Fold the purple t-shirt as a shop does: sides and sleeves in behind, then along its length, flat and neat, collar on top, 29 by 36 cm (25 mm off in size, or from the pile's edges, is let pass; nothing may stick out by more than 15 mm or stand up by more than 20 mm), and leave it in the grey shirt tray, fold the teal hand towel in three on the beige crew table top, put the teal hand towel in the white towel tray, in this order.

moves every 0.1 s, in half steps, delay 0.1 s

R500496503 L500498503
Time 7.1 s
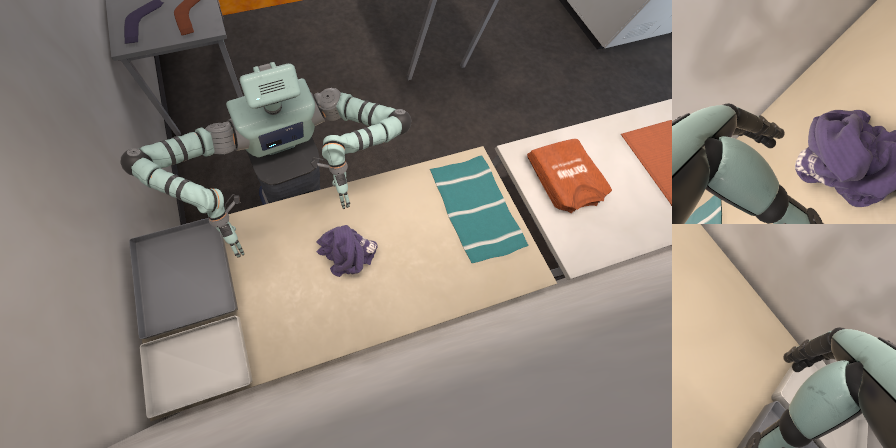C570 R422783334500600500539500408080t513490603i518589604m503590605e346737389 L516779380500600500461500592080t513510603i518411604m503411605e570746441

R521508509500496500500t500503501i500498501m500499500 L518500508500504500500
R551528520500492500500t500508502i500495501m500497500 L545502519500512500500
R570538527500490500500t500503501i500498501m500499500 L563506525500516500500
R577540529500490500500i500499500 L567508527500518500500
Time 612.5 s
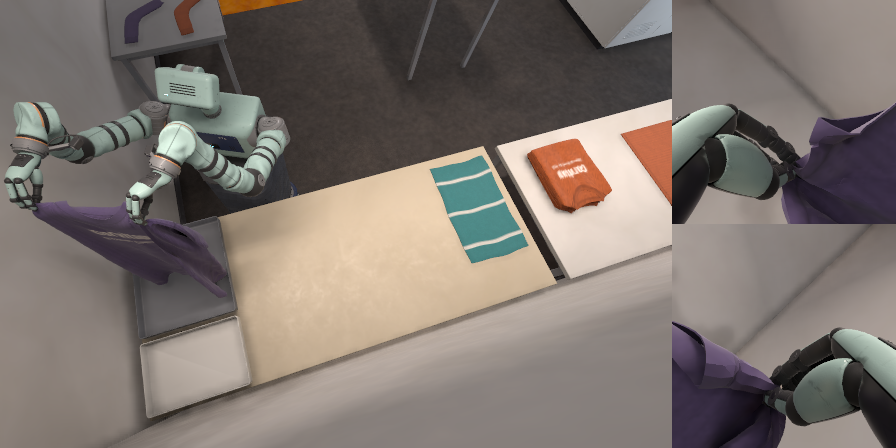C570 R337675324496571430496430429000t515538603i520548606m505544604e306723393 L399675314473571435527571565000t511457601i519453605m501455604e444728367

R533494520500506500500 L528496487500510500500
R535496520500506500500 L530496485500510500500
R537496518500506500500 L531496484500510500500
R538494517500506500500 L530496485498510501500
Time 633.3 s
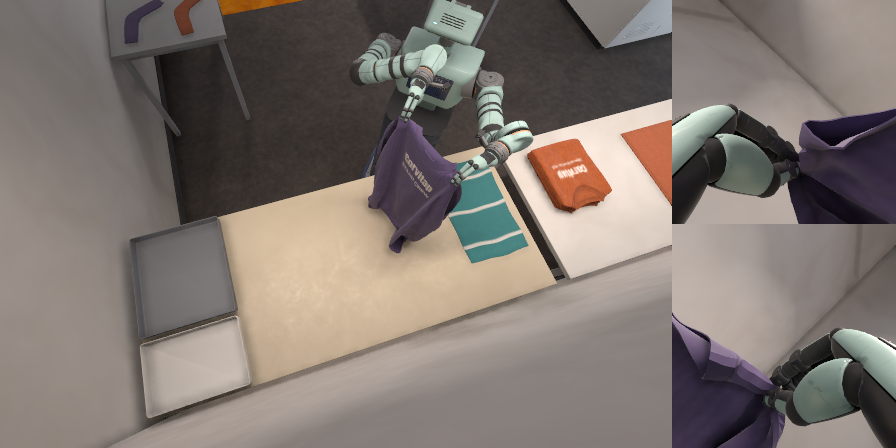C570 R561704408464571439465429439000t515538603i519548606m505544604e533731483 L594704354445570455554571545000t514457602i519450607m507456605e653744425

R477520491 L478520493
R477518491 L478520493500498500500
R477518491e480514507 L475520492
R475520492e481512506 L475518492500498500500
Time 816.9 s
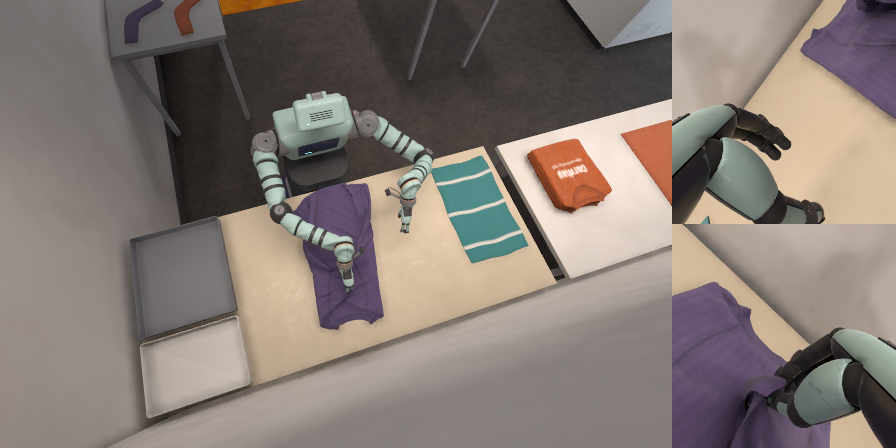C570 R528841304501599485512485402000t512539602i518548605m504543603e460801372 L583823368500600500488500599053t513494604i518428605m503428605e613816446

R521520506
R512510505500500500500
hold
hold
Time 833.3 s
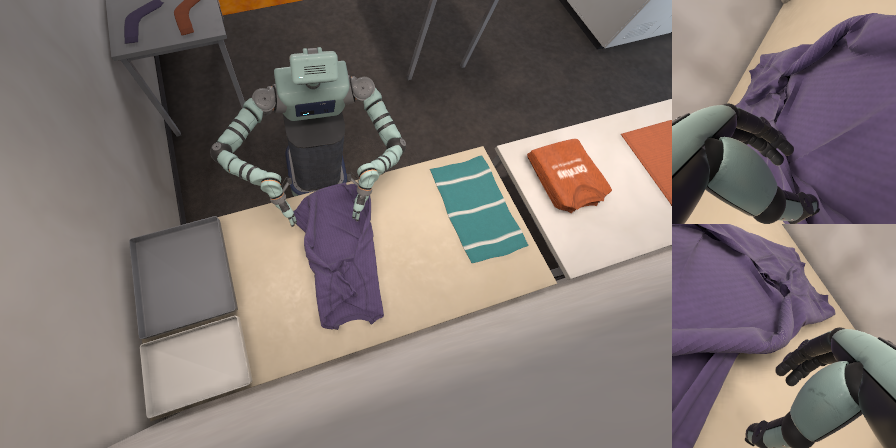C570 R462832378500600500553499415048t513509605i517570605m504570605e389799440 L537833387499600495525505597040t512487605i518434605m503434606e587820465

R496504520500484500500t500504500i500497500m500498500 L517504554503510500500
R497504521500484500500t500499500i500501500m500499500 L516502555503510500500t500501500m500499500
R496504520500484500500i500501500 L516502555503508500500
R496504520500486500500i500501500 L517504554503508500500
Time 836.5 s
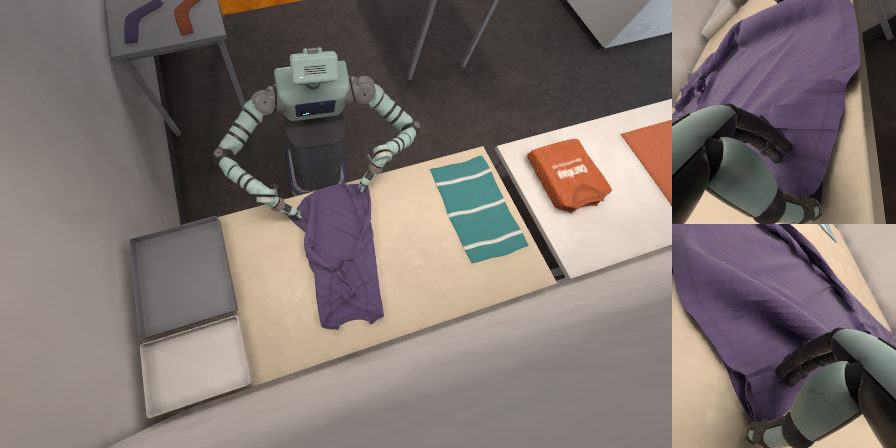C570 R463854388500600500595499468046t513510605i518569605m504569605e387814443 L548854427500600500557500582045t512490605i518432605m503432606e607834499

R500504503 L500504503
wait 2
Rt500502500i500498500m500498500 Lt500498500i500502500m501503500
Rt500507499i500495500 Lt501493499i500505500
Rt501515498i500490499m500495500 Lt501485498i500510499m500505499
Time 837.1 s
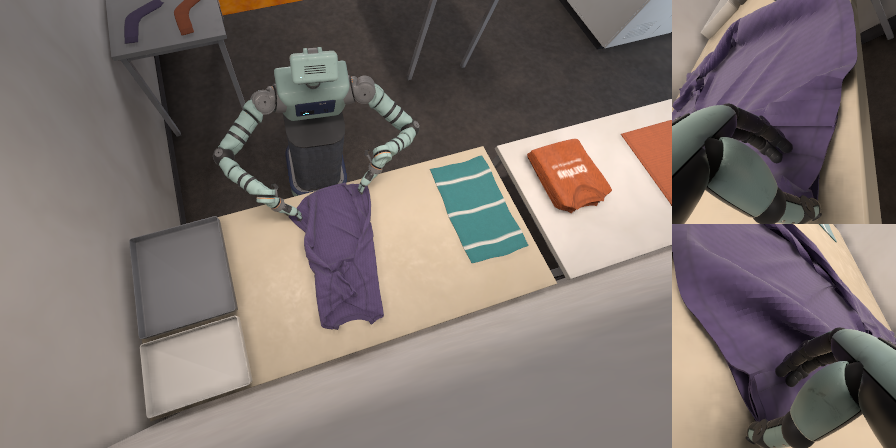C570 R463854388501600499595499467043t513512605i518567605m503568605e387815443 L548855427499600500557500582042t512488605i518433605m504433605e607834499

Rt501521496i500486498m500492499 Lt502479496i500514498m500508499
Rt501518496i500487498m500492499 Lt501482496i500513498m500508499
Rt501509498m500493500 Lt500491498i500508499m500507499
Rt500502500 Lt500499500i500503500m500504500
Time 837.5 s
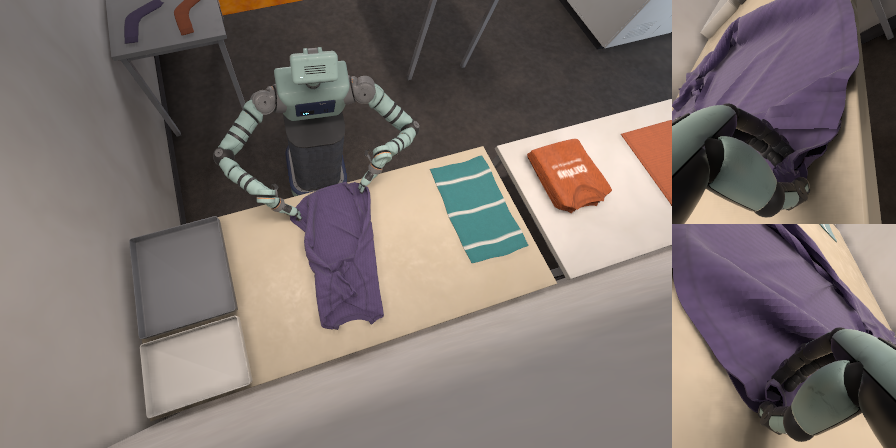C570 R463855388501600500595499467013t514531601i518554604m503560604e387815443 L548855427499600500557500582012t514469601i518446604m504440604e607834499

Rt499496501i500501500m500499500 L501498502t499504502i500498501m500501501
Rt499490502i500505501m500502501 Lt499510502i500494501m500498501
Rt499487503i500508502m500504502 Lt499513503i500492502m500497501
Rt499489502i500507501 L498500501i500493501m500497501
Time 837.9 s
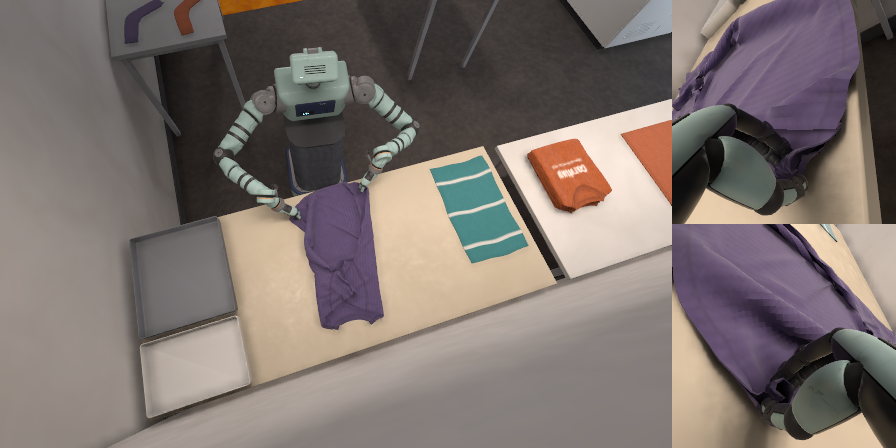C570 R463855388501600500595499467018t513526603i518555604m503558604e387815443 L549855427500600500557500582018t513474603i518445604m504442605e607834499

R500500500i500506501m500504501 Lt500506501i500494501m500497501
Ri500505501 Li500495501
Rm500504501 Li500495501m500498501
Rt500502500i500499500m500499501 Lt500498500i500500501m500501500
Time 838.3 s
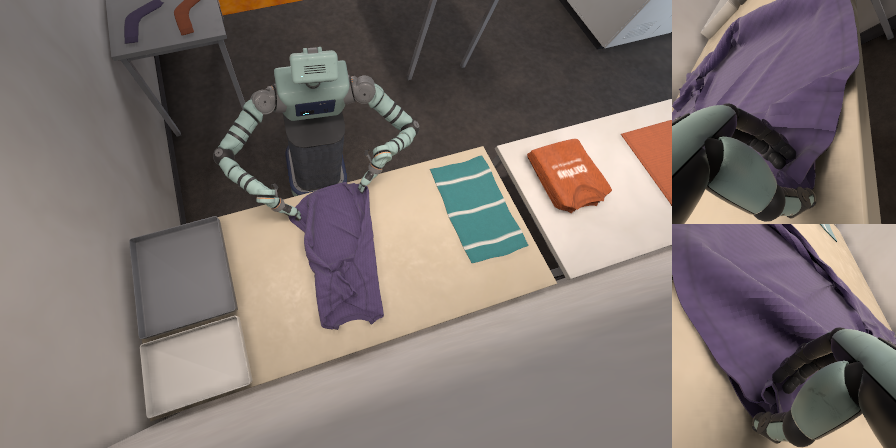C570 R463854388501600499595499467031t512518604i517562606m504561605e387815443 L548855427499600500557500582030t513482605i518439606m504439605e607834499

Rt501508499i500495499m500499500 Lt500493499i500504499
Rt501515497i500490498m500496499 Lt501486497i500508498m500504499
Rt502520494i500487496m500494498 Lt501483495i500511497m500506498
R500500503t501516495i500489497m500494499 Lt501486496i500509498
Rt501510497i500493498m500495500 Lt501489496i500508498m500505499
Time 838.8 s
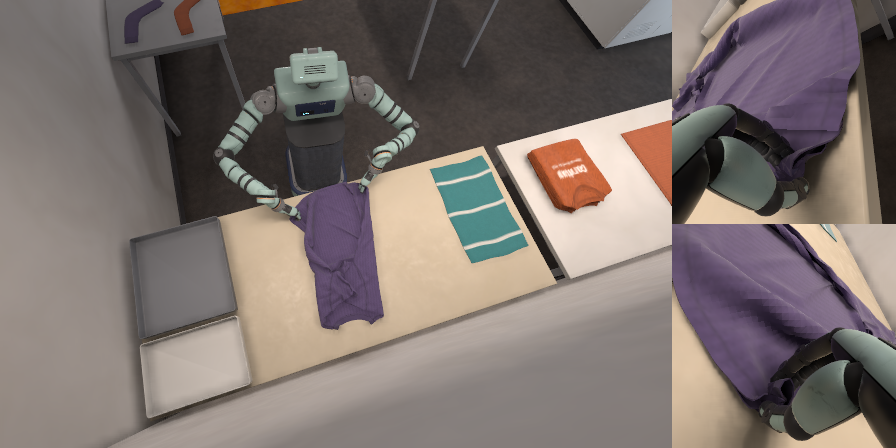C570 R463855387501600500595499467007t514534601i517551603m504556603e387815443 L548855427499600500557500582009t513467601i518448603m504444604e607835499

Ri500494499 Lm500504500
Rt500506498m500497500 Lt501493498i500506498m500504500
Rt500508497i499492498m500496499 Lt501492498i499507498m500504500
Rm500496499 Li499508498m500504499
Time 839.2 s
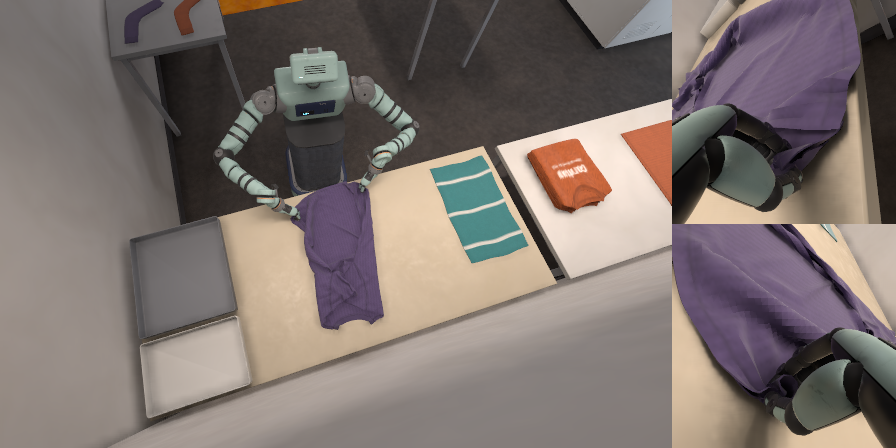C570 R463855387501600500595499467002t514536601i518550603m504552604e387815443 L548855427500600500557500582002t514464601i518450603m504447604e607835499

Rt500509497i499492498 Lt501491497i499509498m500504499
Rt501510496i500491497m500496499 Lt501490496i500510497m500505499
hold
Rt501511496 Lt501489496
Ri500491497 Lt501488495i499511496m500504498
Rm500496499
Rt500512495i499490496 Lm500505498
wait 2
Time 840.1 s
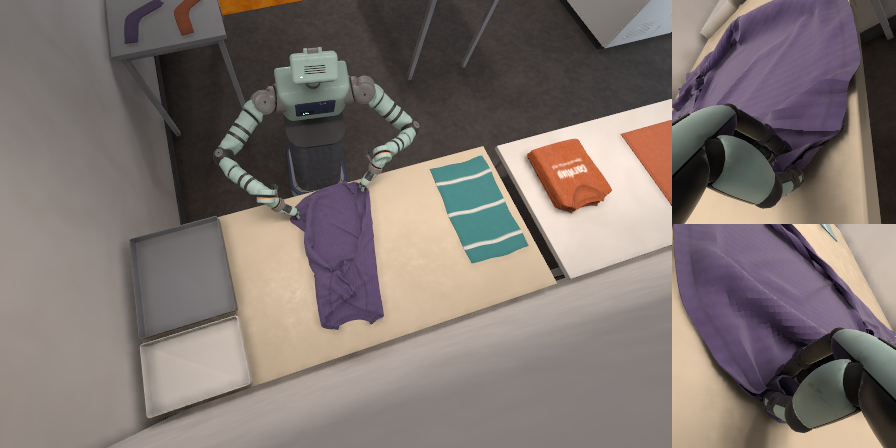C570 R463855388501600500595499467001t514536602i517549604m503549604e387815443 L548855427499600500557500582001t513464602i517450604m503450604e607835499

Rt501512495i500489496m501496499
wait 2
Rm500496498
R497498505 L503496500
R495492512501502502500 L506492500
R492488518501506502500 L506488500
R491486521500506500500m500496499 L506484500i500512496
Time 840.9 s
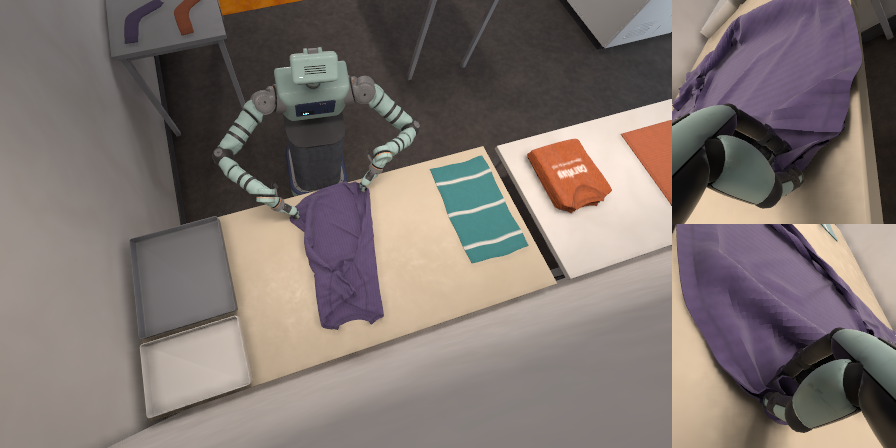C570 R462854389500600500594500466001t514535602i517549604m504549604e385813444 L549854427500600500557500582001t513464602i517450605m503450604e607834499

R491486521499506498500 L506484500
R490486519500506500500t501513495 L506486500t502487495e497500497
R492486518500506500500i500489496 L507486499
R492486518500506500500 L507486499
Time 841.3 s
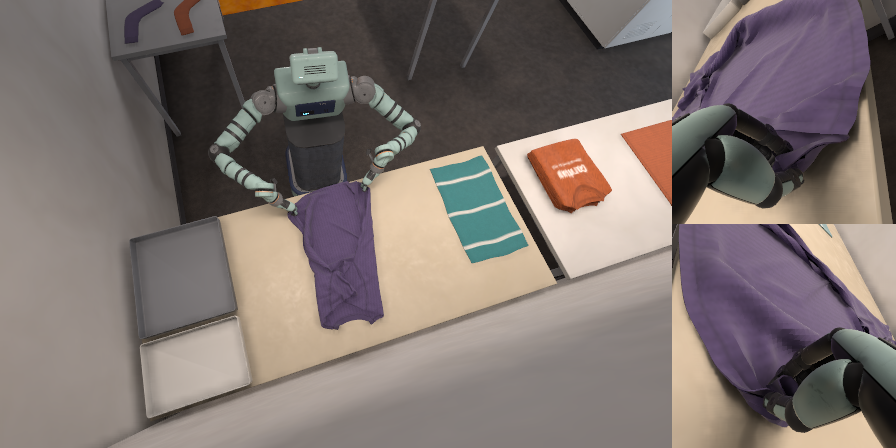C570 R460851393500600499592500461001t514536602i517549604m503549604e381811447 L551851426499600500557500582001t514464602i518450605m503450604e608832499

R492486518m500495498 L507486502i499512495m501505498
R492486518500504500500t501514494i499488496 L507486502
R493486519500506500500 L507486499
R492486518502506499500 L507486499
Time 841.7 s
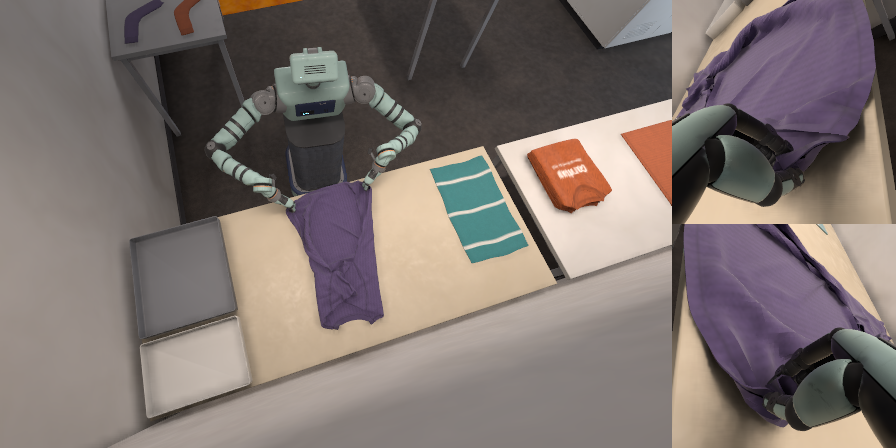C570 R458849396500600499591500458001t514535603i518549605m503548604e378808449 L552849426499600500557500582001t514464602i518450605m504450604e609830499

R492486518502506499500i499488495m501495498 L506486500t501486494
R492484518500506500500 L506486500
R495488515 L506488500
R497494508501502502500
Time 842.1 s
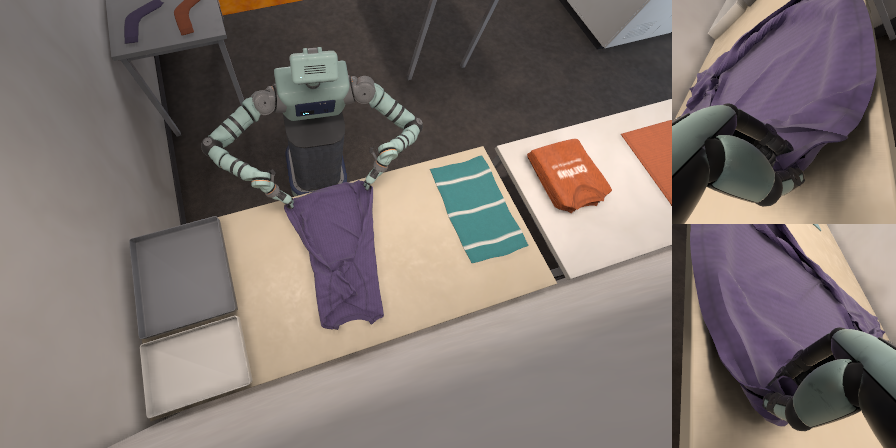C570 R457846400500600499589499454001t514535603i516549605m504548604e375806452 L554846426500600500557500582001t514464603i518450605m504450604e609828499

hold
hold
L500496503
hold
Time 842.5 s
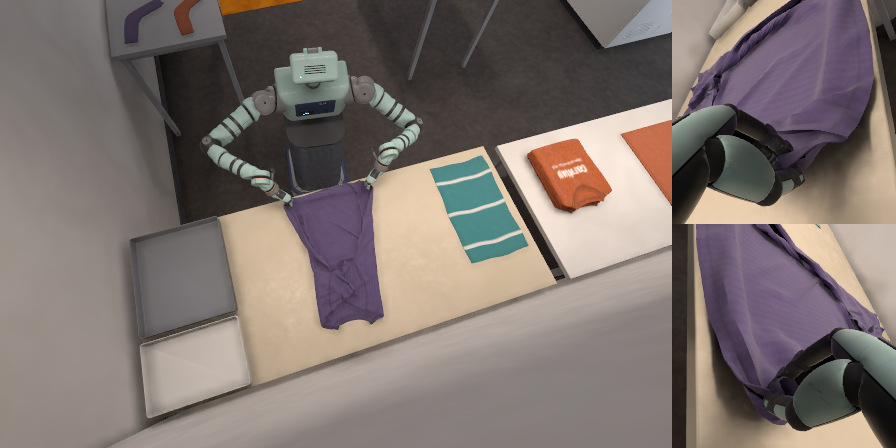C570 R456846400500600500588500453001t514535603i516549605m504548604e375806452 L554846426500600500557500582001t514464603i518450605m504450604e610828499

hold
R499496508 L502498506
R498496513 L503498510
R497496515 L503496513
R497498515 L503496510
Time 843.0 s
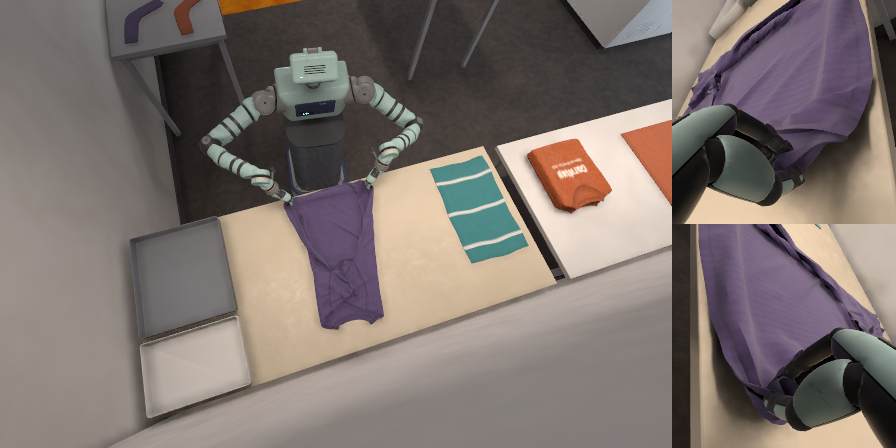C570 R456846402500600500588500453001t514535603i516549605m504548604e374805453 L554846427500600500557500582001t514464603i518450605m504450604e610828500

R498498513 L503498510i499513495
R498498513 L505498512
R497498515 L505498512
R497496515 L503496513
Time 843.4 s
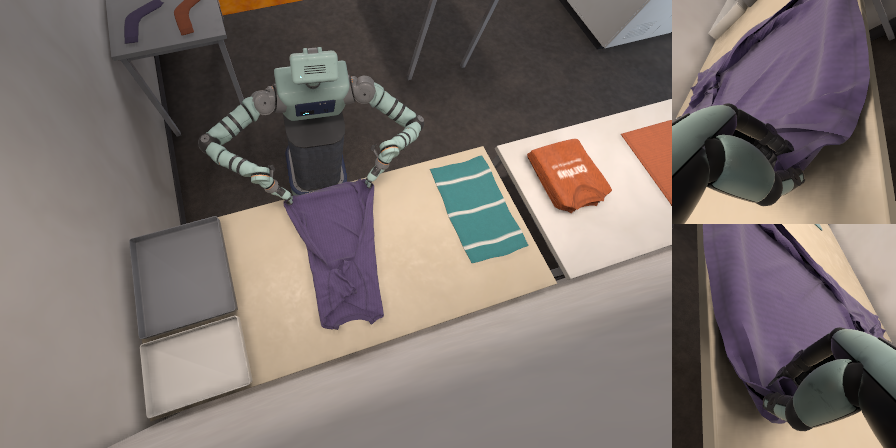C570 R456846405500600500589500453001t514535603i516549605m504548604e373804454 L555846429500600500557500582001t514464603i519450605m504450604e611828502

R498496513 L503496513
R498498513 L503498510
R497498515 L503498510
R498496513 L503496510
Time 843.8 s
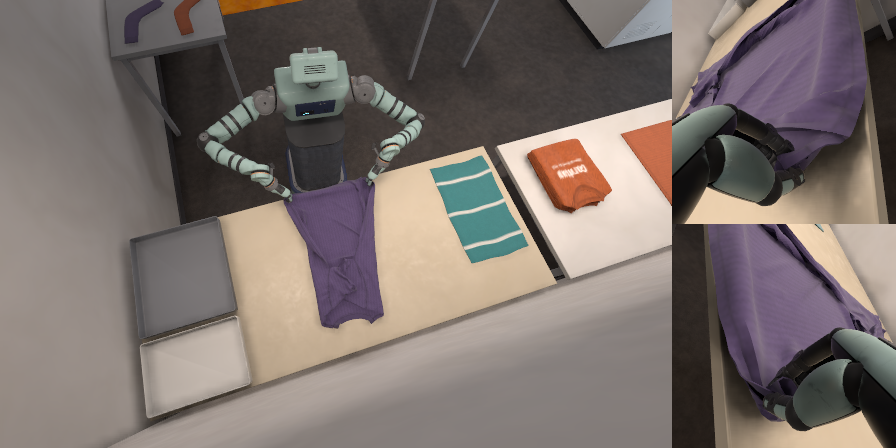C570 R455846407500600500589500453001t514535603i516549605m504548604e371803456 L556846431500600500557500582001t514464603i519450605m504450604e612827504

R499496508 L504496507m500506498
hold
hold
R498498501 Li498513495
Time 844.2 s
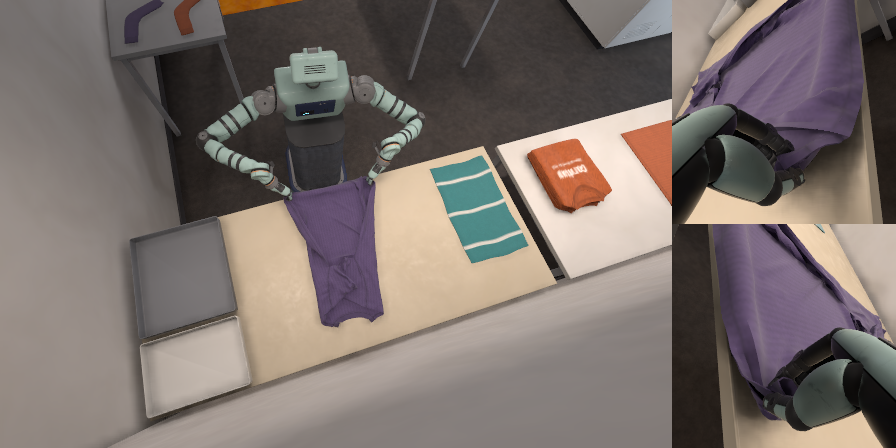C570 R455846409500600500589500453001t514535603i516549605m504548604e371803456 L557846432500600500557500582001t514464603i519451605m504451605e613827505

hold
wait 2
R515480508499502498500 L484478503
R529466515499506498500 L470462502e494486466
R533466517500506500500 L464460501499498498500
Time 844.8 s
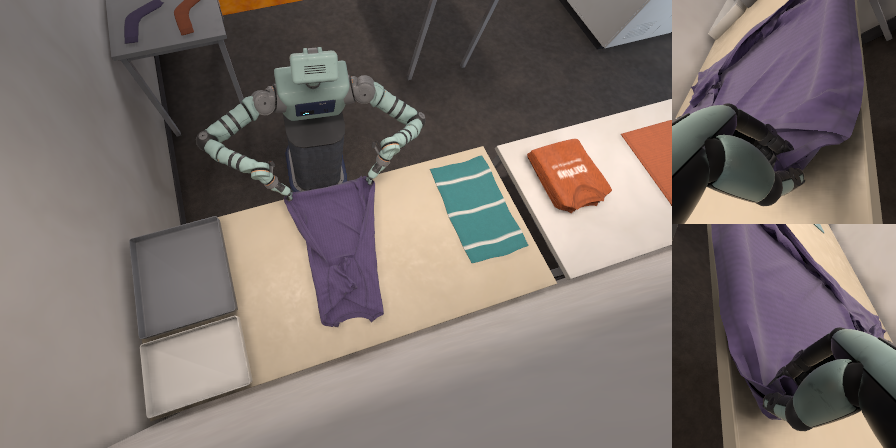C570 R458843410500600500587499452001t514535603i516549605m504548604e372802455 L553842432500600500557500582001t514464603i519451605m504451605e612825502

R534470515500506500500 L464466501
R534474515500506500500 L466472500500498500500
R533480517500504500500 L463476500
R531486515500504500500 L463482500500498503500
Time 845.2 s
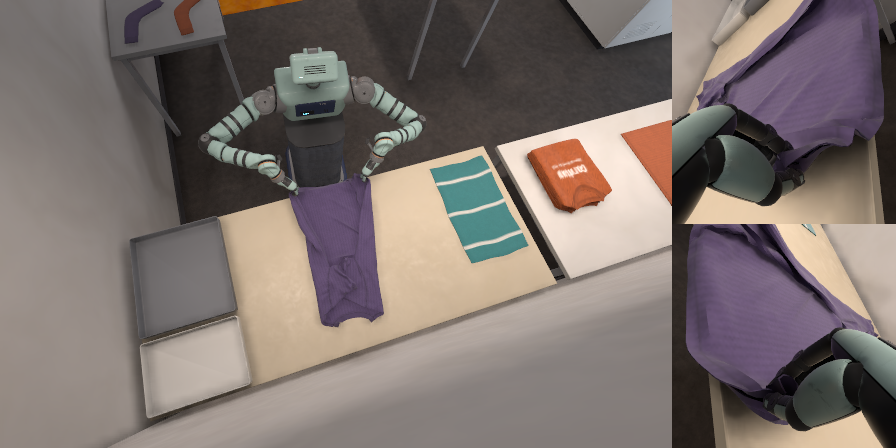C570 R465838413500600500586500448001t514535603i516549605m504548604e376801450 L546837432501600500555499583001t513464603i518451605m504452604e611821494

R531492515500506500500 L463490500t502485493
R533498514501506502500 L463500500502498499500m500505498
R536504514503504503500 L460506500503498497500
R536510514504504505500 L459512498505498496500e470512462
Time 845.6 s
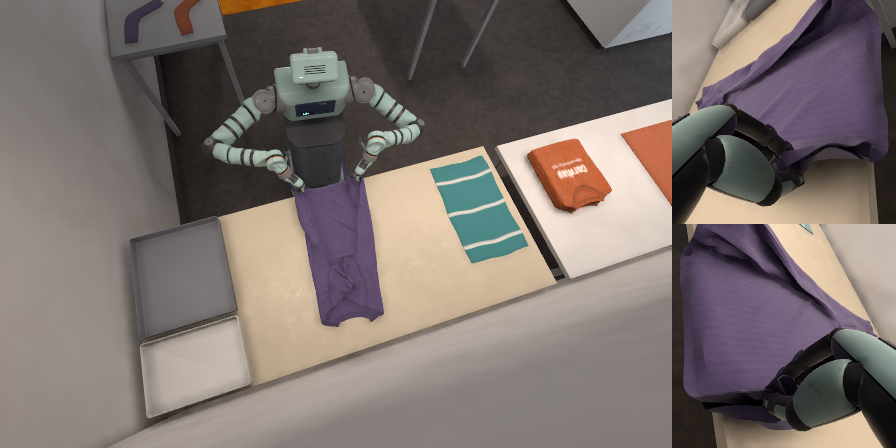C570 R473838416498600501583502445001t513535603i516548605m504548604e383802444 L537837431501600501554498584000t513465603i518451605m504452604e607820486

R534514513504504505500 L459518498506498498500
R532516510503504503500 L462520498504498499500
R528516511503504503500 L467520499503498497500
R523516509502504506500 L473516499503500497500
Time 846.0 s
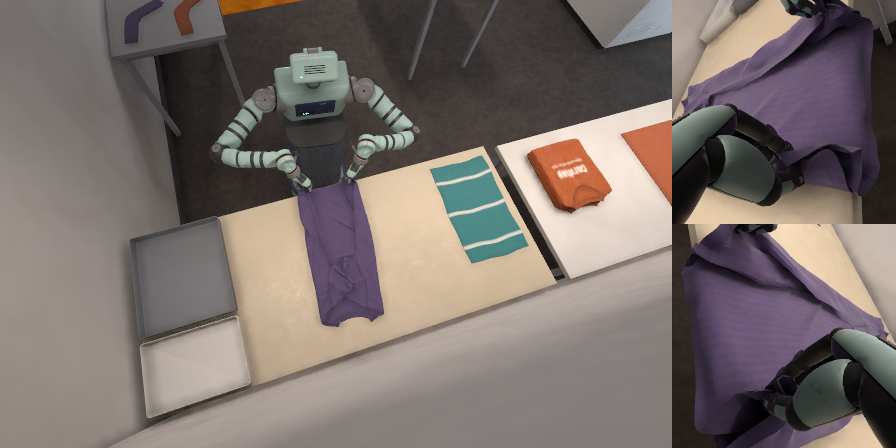C570 R479841418495600504581506442001t513535603i516548605m504548604e390804440 L529841430503600505553494585000t513465603i518451605m504452604e601822480

R521514509 L477516501503500497500
R518514508503502503500 L480516501503498497500
R515514508503502503500 L480516501504498499500
R514514507503502503500 L480516501504500499500
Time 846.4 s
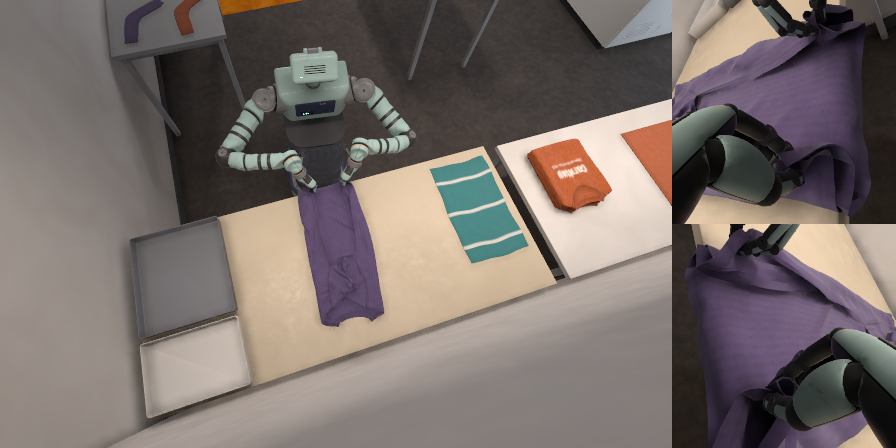C570 R484846419492600506580510441001t513535603i516548605m504548604e395806437 L525845430505600508552490585000t513465603i518451605m504452604e597824476

R512516505503502503500 L483516502503500497500
R510516505503502503500 L489514502503498497500
R507512505503502503500 L491514502503498497500
R503506503
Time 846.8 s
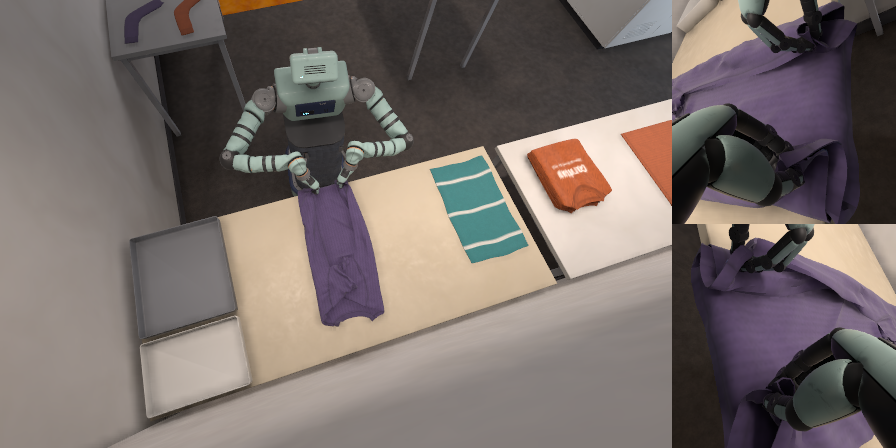C570 R486850420490599508579513440001t513535603i516548605m504548604e399808436 L521850430507599511551487585000t513465603i518451605m504452604e594826474

R501500502
hold
L500498503
hold
hold
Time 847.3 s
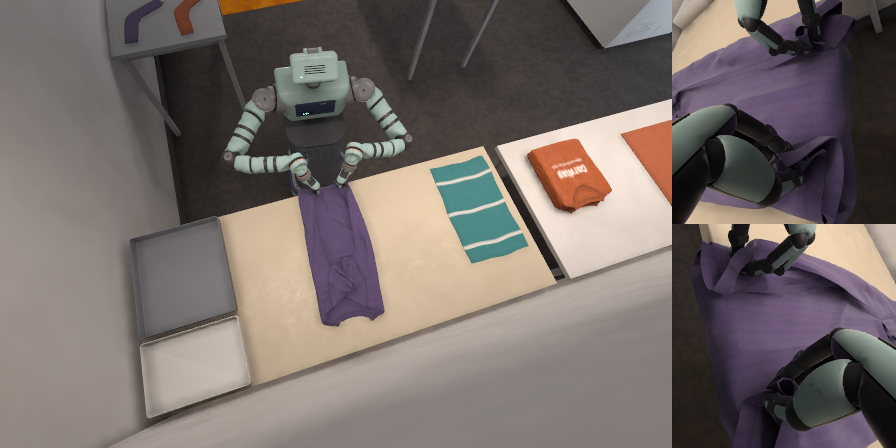C570 R486850420489599509578514440001t513535603i516548605m504548604e399808435 L521850430507599512551486585000t513465603i518451605m504452604e594826474

hold
R498498501
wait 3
L521490506498502501500
R503498503 L539482509e529500528
L543482510497502503500
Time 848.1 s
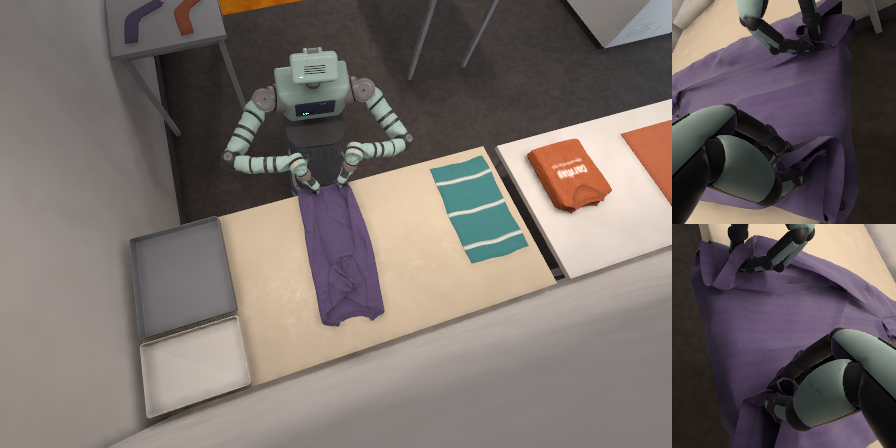C570 R487851420489599509578514440001t513535603i516548605m504548604e399808435 L525849430507599511551487585000t513465603i518451605m504452604e597825477

R501498504 L540486510
R501498504 L535488510498502501500
L528488508496502501500
L522490507
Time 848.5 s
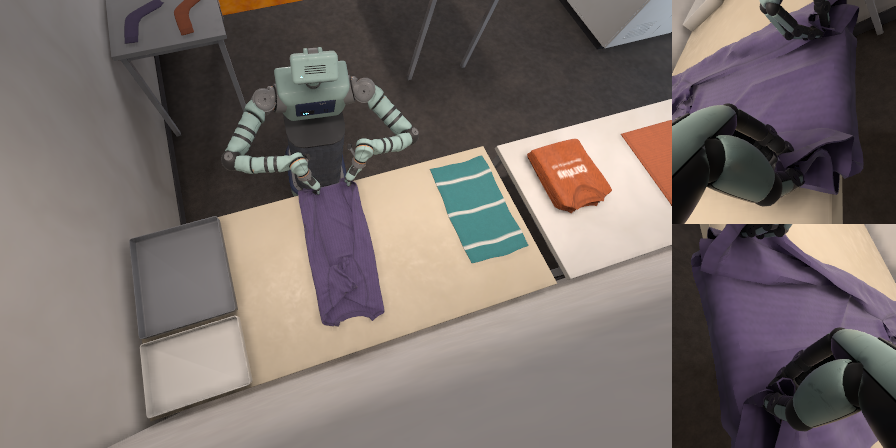C570 R487851421489599509578514440001t513535603i516548605m504548604e399808435 L533847432505599509553490584000t513465603i518451605m504452604e603824484

R500498503 L519494507498502501500
R501498504 L512494505497502503500
L507496505
R501498502 L503498503
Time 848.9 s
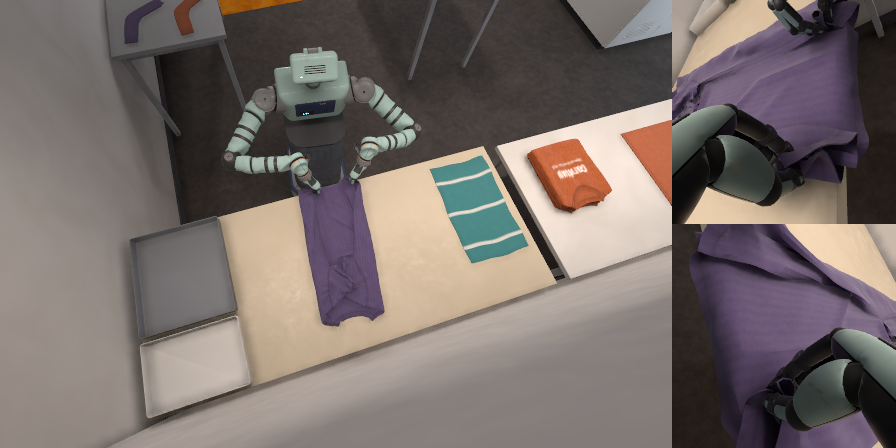C570 R487851421489599509578514440001t513535603i516548605m504548604e399808435 L536846433504600506554493584000t513465603i518451605m504452604e606824488

R501498502 L498500501503500497500
R501498504 L493504501
L490506501503500497500
R500498503 L487510503505500496500
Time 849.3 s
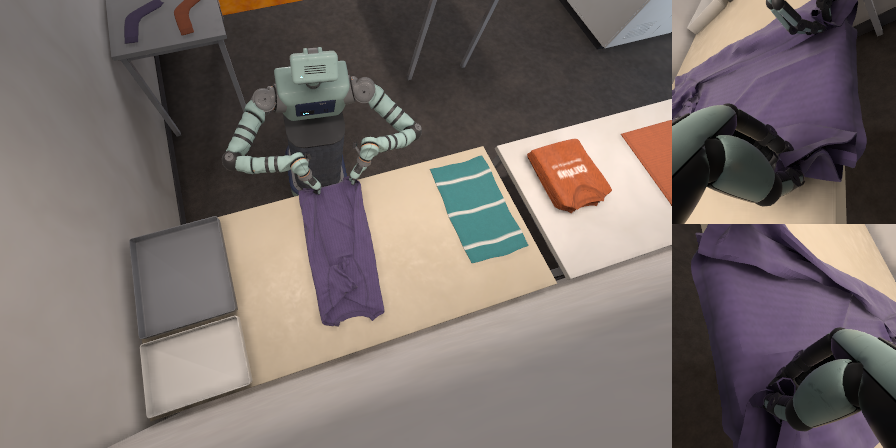C570 R488851421489599509578514440001t513535603i516548605m504548604e400809435 L536847433505599508554490584000t513465603i518451605m504452604e605824486

R500498503 L484512503
L479514500503500497500
R500498503 L476514500
R500498503 L486508502502500499500
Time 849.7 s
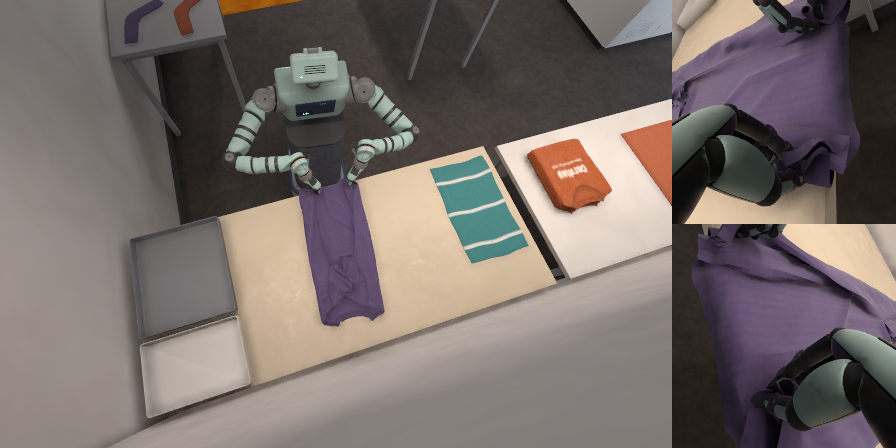C570 R488851421489599509578514440001t513535603i516548605m504548604e400809435 L531851433508599511554487583000t513465603i518451605m504452604e602826483

L494500502
hold
hold
hold
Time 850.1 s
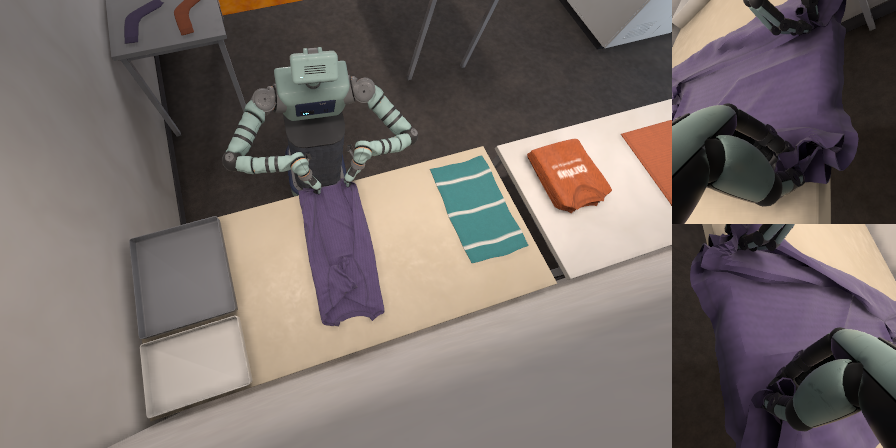C570 R488851421489599509578514440001t513535603i516548605m504548604e400809435 L531851433508599511554486583000t513465603i518451605m504452604e601826482

hold
R501498502t501513495i501489496
R501498502499500498500t501511496i501490497m500496499 L498498501498500501500t501491497i499508497m500503499
R503498503497500497500t500507497i500493497m500498499 L498498501497500503500t500501500i499502499m500499500
R504498502t499499500i500499499m500501500 L498498501t500508501i499498500m500497500
R503498500499500498500t499490501i500506500m500506500 L497498500498500501500t500512501i500494500m500493500
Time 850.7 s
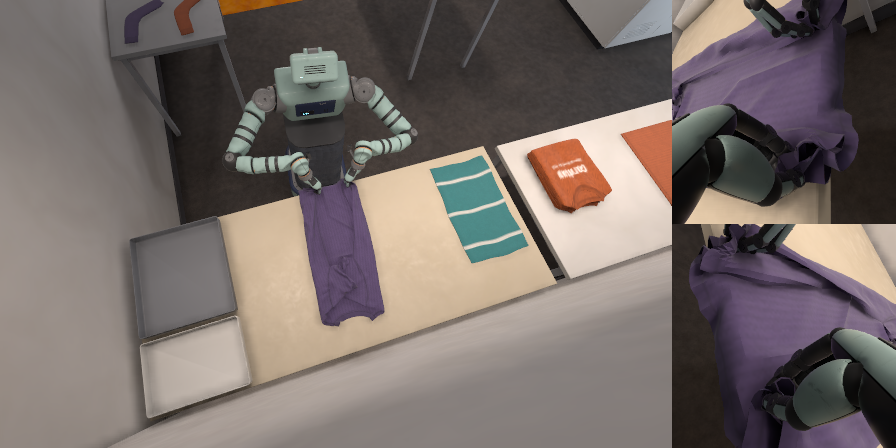C570 R489852421491599508579512439002t514534603i518548605m504548605e400810435 L530852433507599510554488583004t513467603i518451605m504451605e601827483

R503498500t499492502i500504501m500504501 L496498498498500501500t500509502i500496501m500496501
R503498500497500497500t499488501i500509501m500508501 L494498500497500503500t500509501i500493501m500494501
R503498500t500496500i500503500m500503500 L494498500t500503500i500497500m500498500
R503498500499500498500t500493500i500507500m500507500 L496496498497500500500t500505500i500493500m500494500
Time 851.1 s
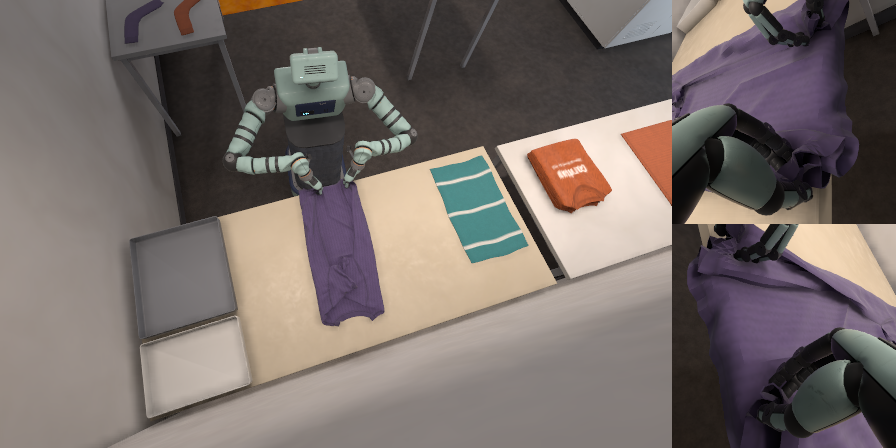C570 R489852421492599506579510439020t512523604i518556605m504556605e400810435 L529852432505599509554490584021t513478605i518444605m504444605e601828483

R504498499499500498500t500499500i500501500m500501500 L495496497497500500500t500500499i500499500m500499500
R504498499497500497500t500494500i500506500m500506500 L493498498497500503500t500505500i500494500m500494500
R503496500t500498500i500501500m500501500 L493498498t500502500i500499500m500498500
R503496500499500498500t500493500i500507500m500507500 L495496497498500501500t500507500i500493500m500493500
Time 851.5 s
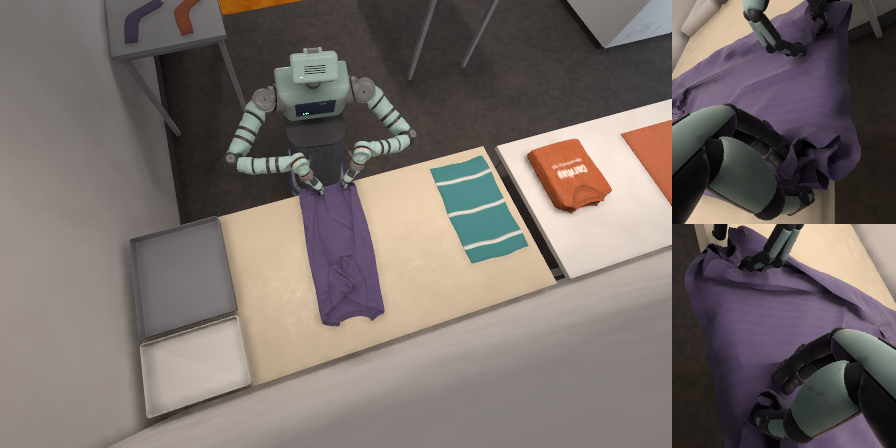C570 R490852420494600505579508439028t512519604i518560605m504560605e400811435 L528852431504600507554492584029t513481604i518440606m504440605e600829483

R504496499497500497500t500493500i500506500m500506500 L495496497497500500500t500507500i500494500m500494500
R504498499 L492498497496500501500e490514498
R504498499499500498500 L489498496t500503500e489516496
R506496498497500497500i500501500m500501500 L488496495498500501500
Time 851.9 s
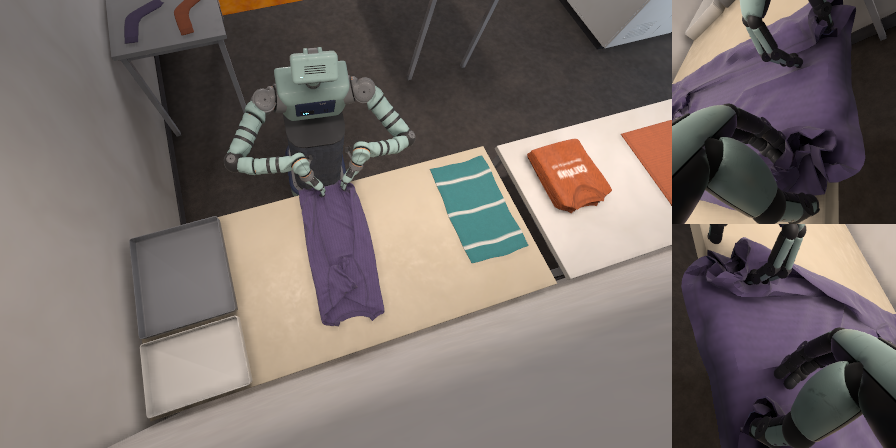C570 R492852420495600504579506439040t512513604i518566605m504566605e401812435 L527852430503600505554494584041t513488604i518434606m503434605e598831482

R506496498 L489496493497500503500
R503496500497500497500 L490496495
R503496500i500501500m500501500 L493496495497500503500i500499500m500499500
R500494500499504498500 L497494497496496501500
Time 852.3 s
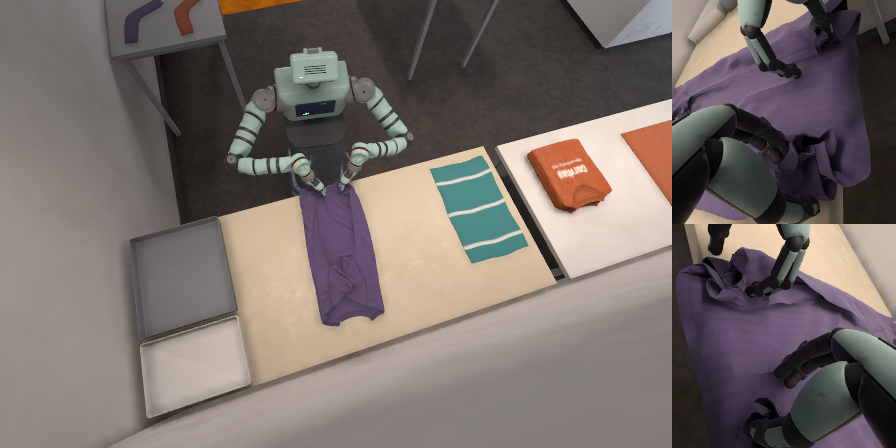C570 R493852419497600502579504439042t512512604i518566605m504567605e401813435 L525852428502600503554497584041t513488604i518434606m503433605e597832481

R496490501499506498500t500499500 L500490500497492500500t500501500m500499500
R492486499499506498500 L500484500498492501500i500499500
R487482498499506498500i500501500m500501500 L500480500498492501500t500501500m500499500
R483476496499506498500 L503476500498490501500
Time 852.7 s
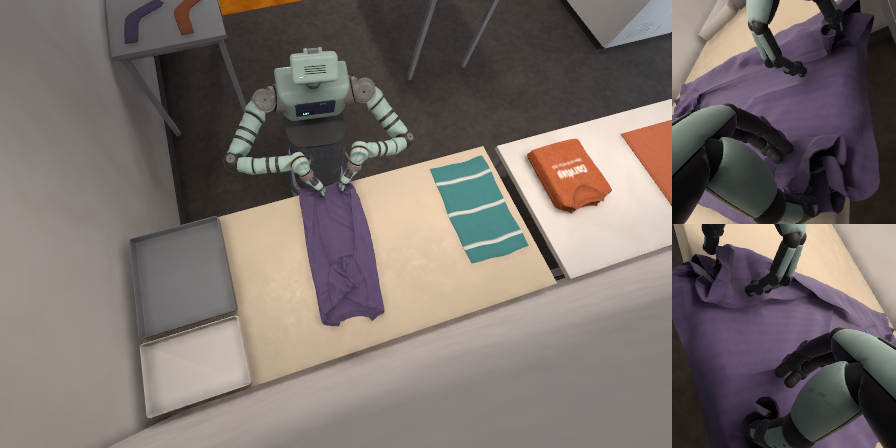C570 R491849418499600502576502435043t512511604i518567605m504567605e400811436 L525849427501600502548498588043t512489604i518433606m503433605e597830480

R480472496499506498500t500499500i500501500 L504474502498490501500t500501500i500499500m500499500
R476470494497506500500 L506470500497492500500
R474466494497506500500t500499500i500501500m500501500 L507466502497492500500t500501500i500499500m500499500
R471464493499506498500 L508464503498490501500
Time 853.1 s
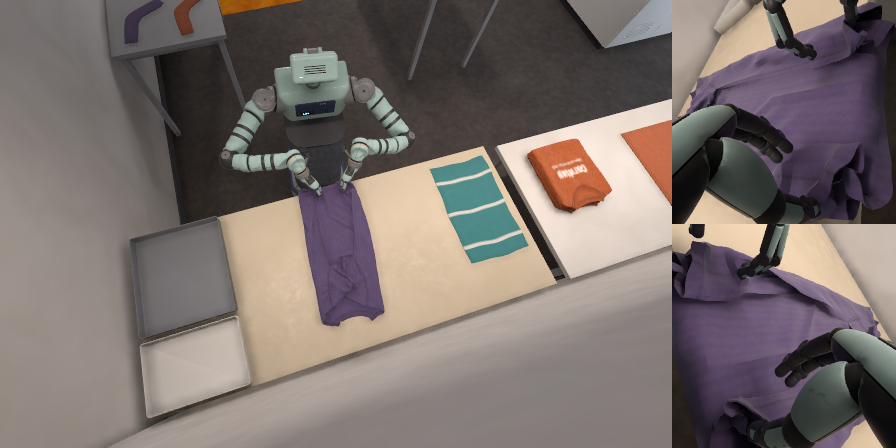C570 R485842416500600500573500431045t512511604i518568605m504568605e395806437 L526842427500600500542500591045t512489604i518432605m503432605e598826479

R472466495499506498500 L508464503500492500500
R482478497500504500500 L505478503500496500500
hold
hold
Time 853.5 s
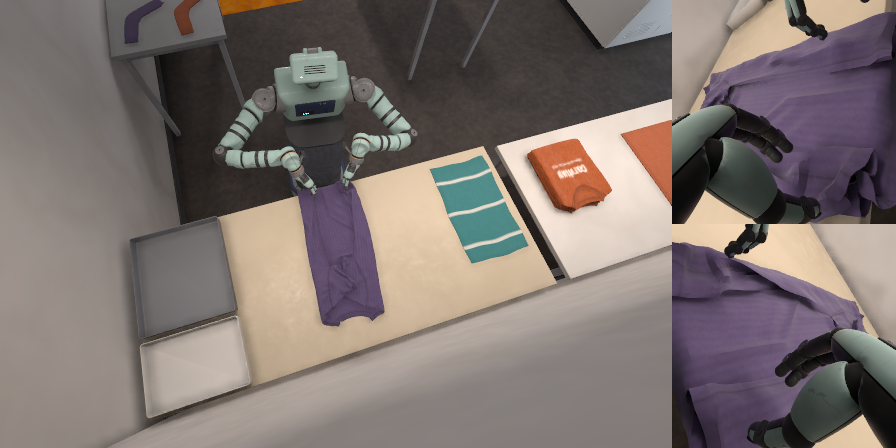C570 R482839415500600500571500430045t512511604i518568605m504569605e392803438 L527839427500600500539500592045t512490604i518432605m503431605e600822478

R501496502
R498496501500502500500 L500498503500498500500
R494502500500510500500 L500502503500490500500
R492510497500516500500 L500508500500482500500
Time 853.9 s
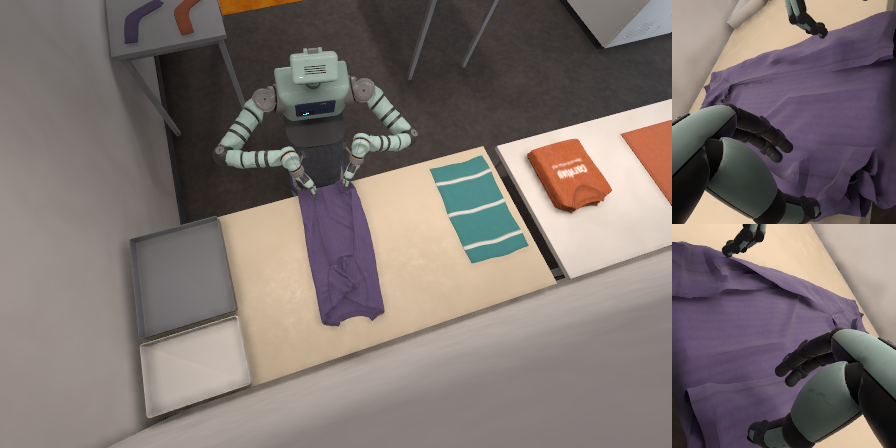C570 R482839415500600500569500427045t512511604i518568605m504569605e392803438 L528839427500600500536500593045t512490604i518432605m503431605e599822478

R492512497500520500500 L500510497500480500500
R492512497500522500500 L502510499500480500500e490512495
R490512495498520501500 L500510500500480500500
R490510495498520501500 L500512500500480500500
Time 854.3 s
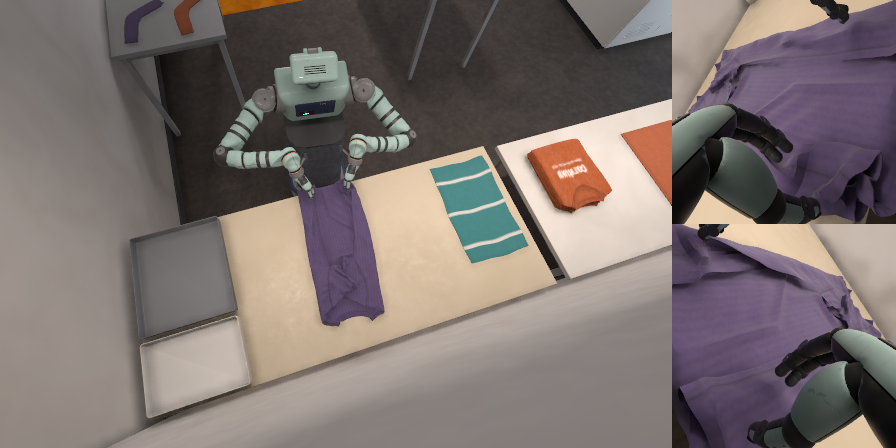C570 R479843413500600500555500416045t512511604i518568605m504569605e392804438 L528843426500600500519500598045t512490604i518432605m503431605e598823476

R490510495499522498500 L500512500500480500500
R490512495500522500500 L502510499499478498500
R490512495500520500500 L502510499499478498500
R492512497500520500500 L500512500500480500500
